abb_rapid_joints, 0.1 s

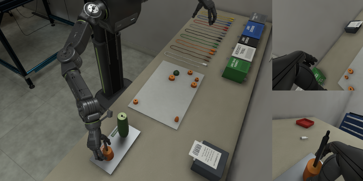R joints 56 61 -54 51 58 -42 61, 624 -600 68, 37 23 -90, 52 -85 0, 54, tips 12 6 104, 20 72 105, 5 73 106, -8 34 55, -18 33 49. L joints 134 31 -112 93 95 -71 60, 566 107 371, 0 0 -100, -100 0 0, 81, tips 13 10 103, 18 -89 104, 3 -90 105, -11 -90 102, -24 -88 86. Torso joints 732. Base. Camera 951 -752 828, -47 47 -75, 71 70 0
T_ROB_R: MoveAbsJ [56.0,60.7,-54.0,51.5,58.5,-42.2,61.2], vmax, fine, tool0;
T_ROB_R: g_MoveTo 54.1;
T_ROB_R: Set_thumb [12.1,5.7,104.2];
T_ROB_R: Set_index [20.4,72.2,105.2];
T_ROB_R: Set_middle [5.3,72.6,105.5];
T_ROB_R: Set_ring [-8.1,33.8,54.7];
T_ROB_R: Set_little [-17.8,32.6,48.8];
T_ROB_L: MoveAbsJ [133.5,31.0,-112.2,92.8,94.9,-71.0,59.9], vmax, fine, tool0;
T_ROB_L: g_MoveTo 80.6;
T_ROB_L: Set_thumb [12.7,10.3,103.3];
T_ROB_L: Set_index [17.7,-89.1,104.2];
T_ROB_L: Set_middle [3.3,-89.6,105.2];
T_ROB_L: Set_ring [-10.5,-90.1,102.1];
T_ROB_L: Set_little [-23.7,-87.9,85.7];
Set_torso [731.7];
Set_base [0.0,0.0,0.0];

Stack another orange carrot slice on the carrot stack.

T_ROB_R: MoveAbsJ [58.0,62.5,-53.4,54.5,58.2,-45.9,61.5], vmax, fine, tool0;
T_ROB_R: g_MoveTo 53.3;
T_ROB_R: Set_thumb [12.2,6.5,104.2];
T_ROB_R: Set_index [20.4,72.4,105.2];
T_ROB_R: Set_middle [4.9,72.4,105.5];
T_ROB_R: Set_ring [-8.2,33.8,54.9];
T_ROB_R: Set_little [-17.7,32.7,49.7];
Set_base [0.0,-0.1,0.0];
